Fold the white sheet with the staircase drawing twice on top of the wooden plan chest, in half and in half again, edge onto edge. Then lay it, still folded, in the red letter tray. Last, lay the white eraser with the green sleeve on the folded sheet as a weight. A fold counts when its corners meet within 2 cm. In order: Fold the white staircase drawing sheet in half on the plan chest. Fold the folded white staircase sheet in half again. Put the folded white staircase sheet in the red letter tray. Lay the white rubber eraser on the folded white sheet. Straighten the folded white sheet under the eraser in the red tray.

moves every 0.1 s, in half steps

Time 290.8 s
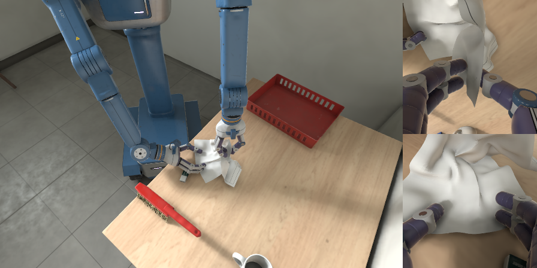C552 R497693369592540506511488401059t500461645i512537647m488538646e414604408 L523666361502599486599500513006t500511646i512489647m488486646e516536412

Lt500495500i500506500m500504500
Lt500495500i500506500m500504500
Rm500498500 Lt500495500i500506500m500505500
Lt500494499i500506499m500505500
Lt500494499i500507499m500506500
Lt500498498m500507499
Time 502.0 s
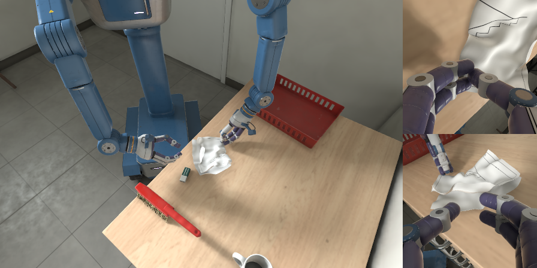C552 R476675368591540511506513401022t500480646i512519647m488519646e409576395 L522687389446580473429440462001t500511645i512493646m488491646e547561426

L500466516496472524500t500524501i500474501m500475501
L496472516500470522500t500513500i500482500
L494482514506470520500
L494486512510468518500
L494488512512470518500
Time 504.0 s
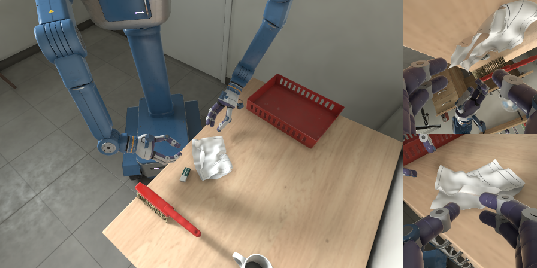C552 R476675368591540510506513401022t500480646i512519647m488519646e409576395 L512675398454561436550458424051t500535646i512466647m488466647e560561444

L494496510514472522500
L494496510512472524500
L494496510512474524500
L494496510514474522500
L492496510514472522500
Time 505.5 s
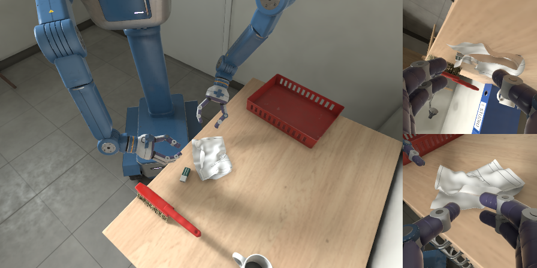C552 R476675368591540510506513401022t500480646i512519647m488519646e409576395 L506675402469562428595528483051t500535646i512466647m488466647e553565433

L494498508514472524500
L494500508514472524500
L494500506512472524500
L492502506510474522500
L494504506512472524500
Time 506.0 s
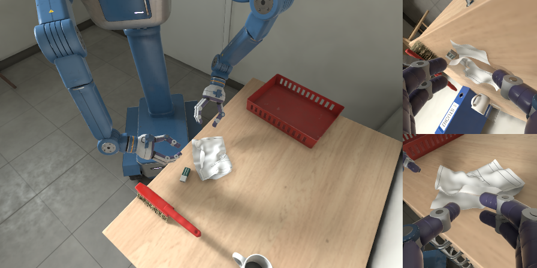C552 R476675368591540510506513401022t500480646i512519647m488519646e409576395 L505675403474564428587548511051t500535646i512466647m488466647e548566427

L494506506510472524500
L494504506510474524500
L494506504510474524500
L496508504510472524500
L494508504508474524500
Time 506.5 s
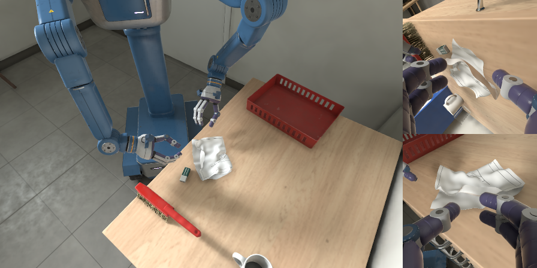C552 R476675368591541510506513401022t500480646i512519647m488519646e409576395 L503677403478566428570562535051t500535646i512466647m488466647e542568421

L494508504508472524500
L496508504510472526500
L494508504510474526500
L494508504510474524500
L494508504510472524500
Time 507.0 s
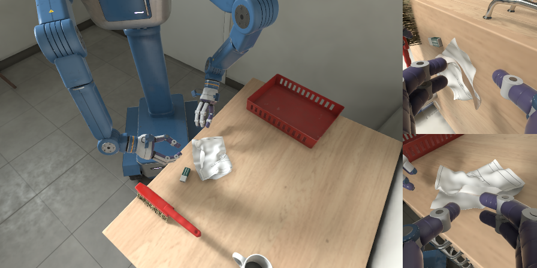C552 R476675368591541510506513401022t500480646i512519647m488519646e409576395 L502680403481568429540571558051t500535646i512466647m488466647e535570417

L496508502510472524500
L496508502508476522500
L496504504506484514500
hold
hold
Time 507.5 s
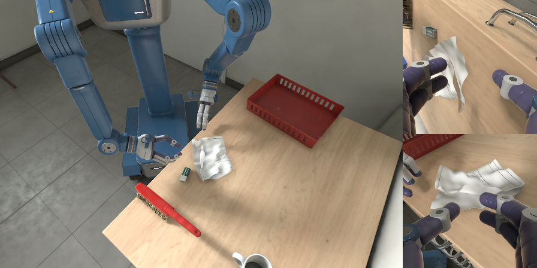C552 R476675368591540510506513401022t500480646i512519647m488519646e409576395 L501682403483570430518572567051t500535646i512466647m488466647e531571414

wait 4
L500498504
hold
hold
L502498488t500494500i500506500m500507500
L506498470t500498500i500501500m500502500
L507498462t500494499i500504499m500505499
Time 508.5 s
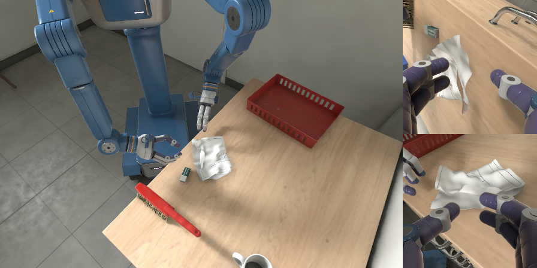C552 R476675368591540510506513401022t500480646i512519647m488519646e409576395 L501681400483570430518572567045t500532646i512469647m488470647e530569413

L505500464t500494500i500505500m500506500
L503504462t500495500m500506500
L501508464t500495500i500504500m500505500
L499516468i500505500
L498522472t500496499i500503499m500504499
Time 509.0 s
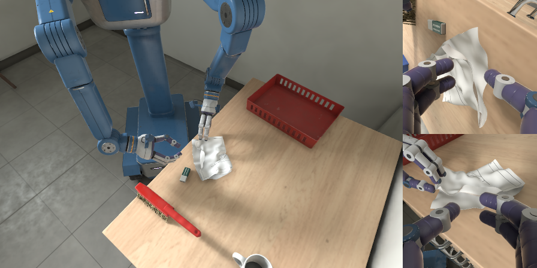C552 R476675368591540510506513401022t500480646i512519647m488519646e409576395 L502684390483570430518572567032t500525645i512475646m488476647e525566411

L498524484t500499500i500503500m500501500
L498524496
L498514502
hold
hold
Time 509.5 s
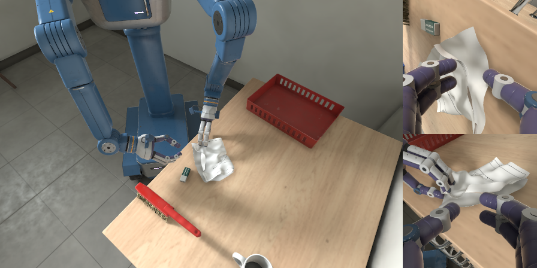C552 R476675368591541510506513401022t500480646i512519647m488519646e409576395 L502688387483570430518572567029t500524645i512477646m488477647e521570409

hold
L500500502
hold
hold
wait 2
L502486514t500505500i500495500m500495500
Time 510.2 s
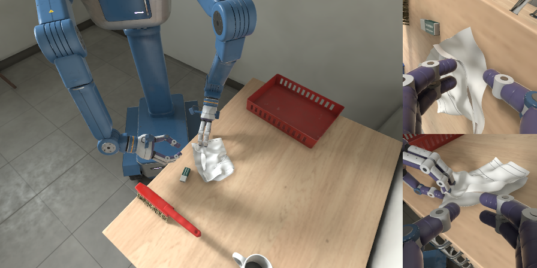C552 R476675368591540510506513401022t500480646i512519647m488519646e409576395 L502689387483570430518572567029t500524645i512477646m488477647e521570409

L504474524
L507468534
L507468542500502500500
L507468546500504500500
L507472546500506500500
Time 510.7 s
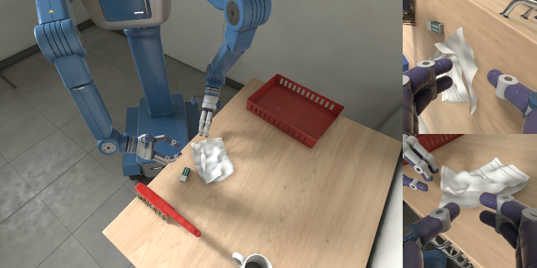C552 R476675368591540511506513401022t500480646i512519647m488519646e409576395 L503681396482570431519571567039t500529645i512473646m488472647e531565414

L505476538
L503480532
L502488520498502502500
hold
hold
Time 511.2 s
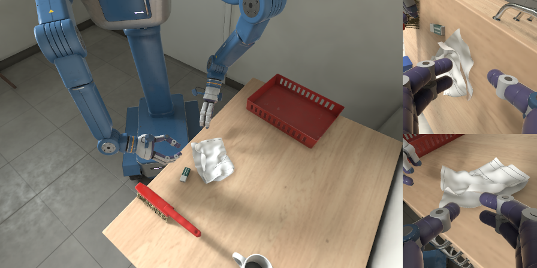C552 R476675368591540510506513401022t500480646i512519647m488519646e409576395 L504677402480569431520572566039t500529645i512472646m488472647e541564421

hold
L500500504492530470500
L500500504483560440500
L500498504479572428500
L502498502479572428500
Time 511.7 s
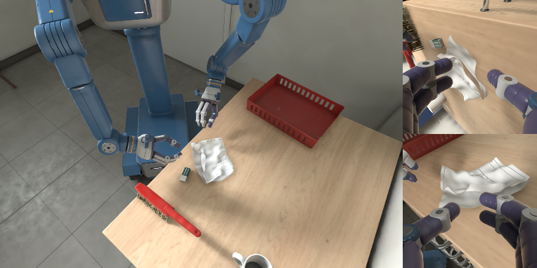C552 R476675368591540510506513401022t500480646i512519647m488519646e409576395 L504677402480569431563563545039t500529645i512472646m488472647e541564421

L502498502479572426500
L500498504479572426500
L500498504479572428500
L500500504479572428500
L500500504479574428500
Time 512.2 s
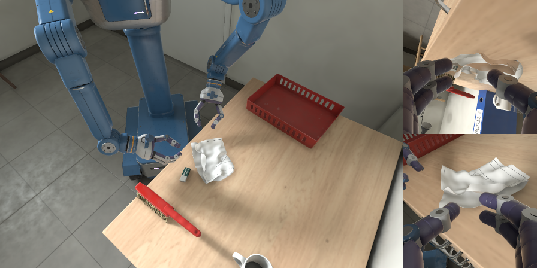C552 R476675368591540510506513401022t500480646i512519647m488519646e409576395 L504677401480569431598507480039t500529645i512472646m488472647e541564420

L500498504481572428500
L502498504479572426500
L500498504479570428500
L500498504479574428500
L500498504479574428500
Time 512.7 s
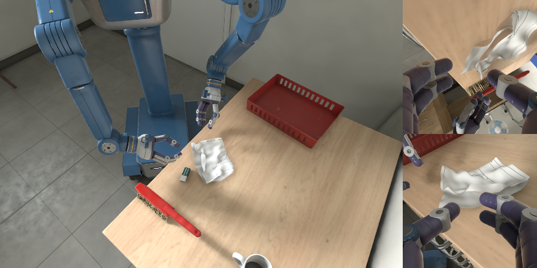C552 R476675368591540510506513401022t500480646i512519647m488519646e409576395 L504677402480570431548446431039t500529645i512472646m488472647e541564421

L502498504479572430500
L500500504479572426500
L500500502479572426500
L500498504479574426500
L502498504479572430500
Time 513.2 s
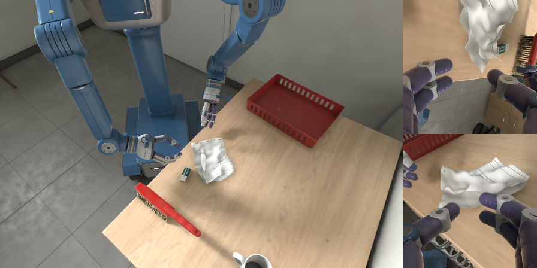C552 R475675368591540510506513401022t500480646i512519647m488519646e409576395 L504677401481570431459431441039t500529645i512472646m488472647e540564420

L502498504479574428500
L500498504479572428500
L500498504479572428500
L500500504479572430500
L500500504479572428500
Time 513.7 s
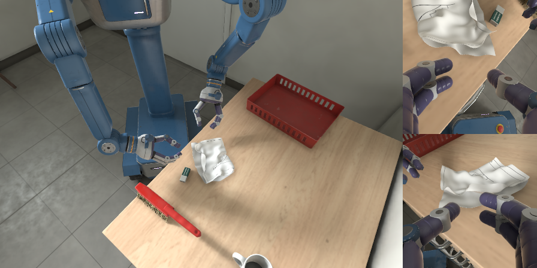C552 R475675368591540510506513401022t500480646i512519647m488519646e409576395 L504677401480570431403474501039t500529645i512472646m488472647e541564421

L500498504479572428500
L500498504479574428500
L500498504479572428500
L502498504479568432500
L500500504487544458500
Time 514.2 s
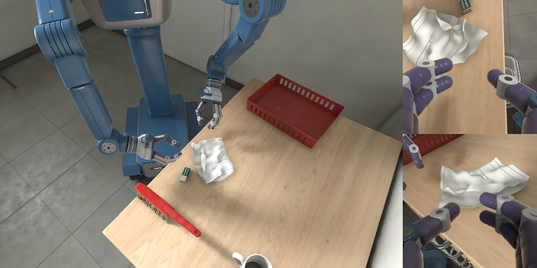C552 R476675368591540510506513401022t500480646i512519647m488519646e409576395 L504677402480569431429539559039t500529645i512472646m488472647e541564421

L500500504496516484500
hold
hold
L494504482496506496500t500506500i500494500m500494500
L483510460492512490500t500510500i500490500m500490500
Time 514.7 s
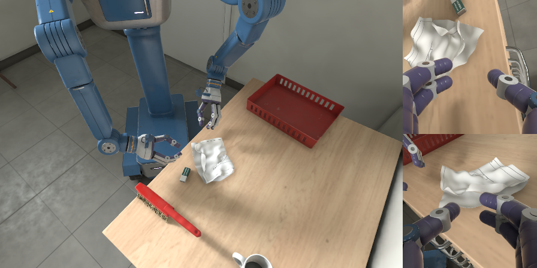C552 R476675368591541510506512401022t500480646i512519647m488519646e409576395 L503677400480569430438546563042t500530645i512471646m488471647e539564419

L477514450492514488500
L477514452492512488500i500494500
L481522456490512488500
L483530462490512488500
L488532474492510490500
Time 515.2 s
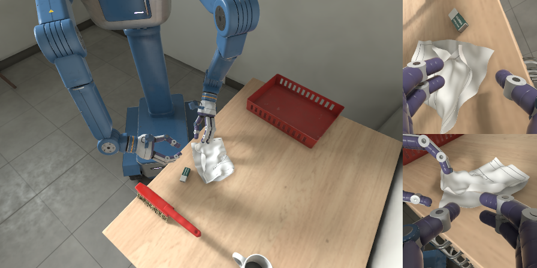C552 R476675368591541510506513401022t500480646i512519647m488519646e409576395 L498683387479565427452558566059t500538645i512462646m488463647e521568409

L492528482496506492500
L496516492498504496500
hold
hold
hold
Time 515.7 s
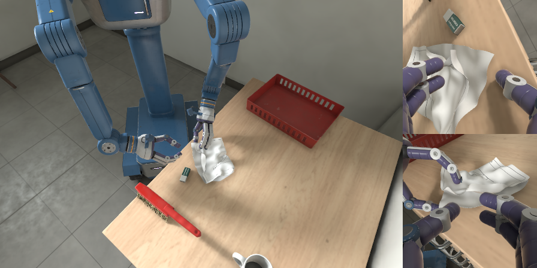C552 R476675368591540510506513401022t500480646i512519647m488519646e409576395 L497687384479564427456561566059t500539645i512462646m488462647e517572408

hold
L500502502t500495500i500505500m500505500
hold
L500502502t500495500i500505500m500505500
Lt500495500i500505500m500505500
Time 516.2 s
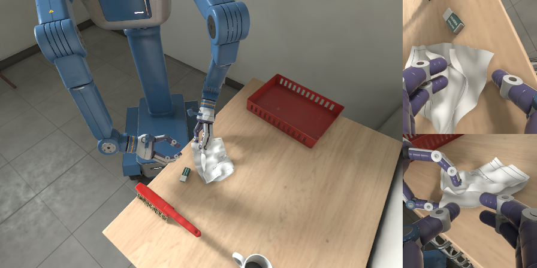C552 R476675368591540510506513401022t500480646i512519647m488519646e409576395 L497688384479565427456561566049t500534645i512467647m488467647e517572408

L498500502t500495500i500505500m500505500
L498500500t500495500i500505500m500505500
Lt500495500i500505500m500505500
L500500500t500495500i500505500m500506500
Lt500495500i500505500m500506500
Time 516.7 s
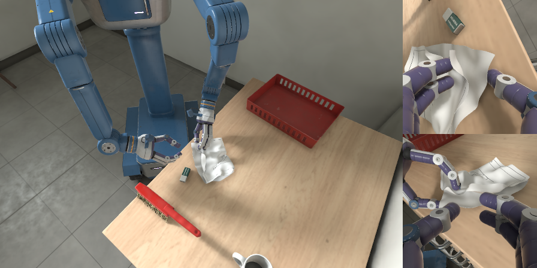C552 R476675368591540510506513401022t500480646i512519647m488519646e409576395 L497688383479565427456561566034t500526645i512474647m488475647e517573408

L500500502t500495500i500505500m500506500
L498500502t500495500i500505500m500506500
L498500502t500495500i500505500m500506500
L498500500t500495500i500505500m500506500
Lt500495500i500505500m500506500
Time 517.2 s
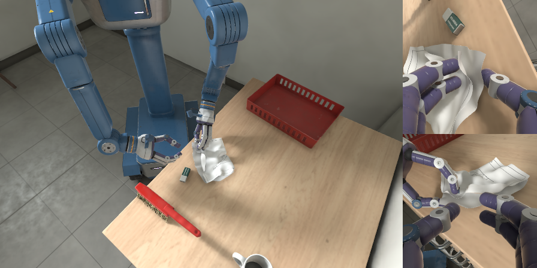C552 R476675368591540510506513401022t500480646i512519647m488519646e409576395 L497688383479565427456561566018t500518645i512482647m488484647e516573407

L500500502t500495500i500505500m500506500
L500500502t500495500i500505500m500506500
L498500500t500495500i500505500m500506500
L498500500t500495500i500505500m500506500
Lt500495500i500505500m500506500
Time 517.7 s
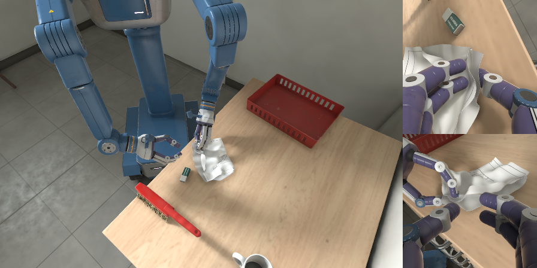C552 R476675368591540510506513401022t500480646i512519647m488519646e409576395 L496689382479565427456561566004t500511646i512489647m488492647e516573407

L500500502t500495500i500505500m500506499
L500502500t500495500i500505500m500507499
Lt500494500i500506500m500506499
Lt500498499i500507499
Li500508499m500504499
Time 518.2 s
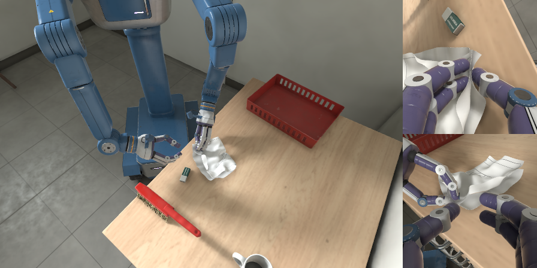C552 R476675368591540510506513401022t500480646i512519647m488519646e409576395 L497689382479565427456561566000t500510647i512492648m488494648e515573407

Lt500494498i500505498m500506498
Lt500489496i500507496m500508496
Lt500484494i500509495m500511495
L498498502t500484493i500511495m500513494
hold
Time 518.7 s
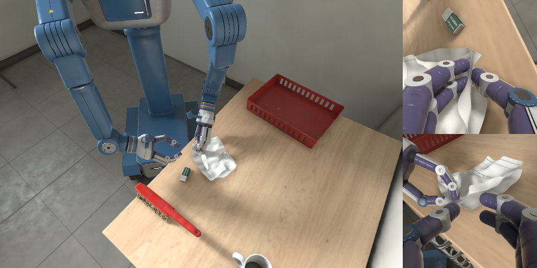C552 R476675368591540510506513401022t500480646i512519647m488519646e409576395 L496689382479565427456561566000t500509647i512492648m488494648e515573407

hold
L502488516500508502500
L504476528498518506500
L509476534498524508500
L511484534498526506500
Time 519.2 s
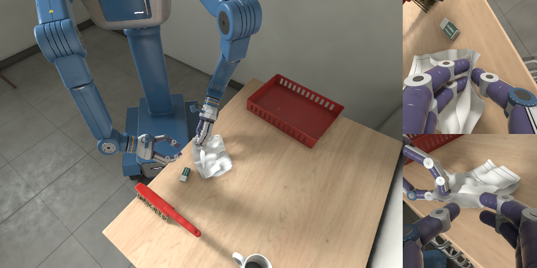C552 R476675368591540510506513401022t500480646i512519647m488519646e409576395 L497685387467563430462560571000t500509647i512492648m488494648e525571411

L510492530498526506500
L508494528500528506500
L508496526500526506500
L508496526500524506500
L506498518500516504500
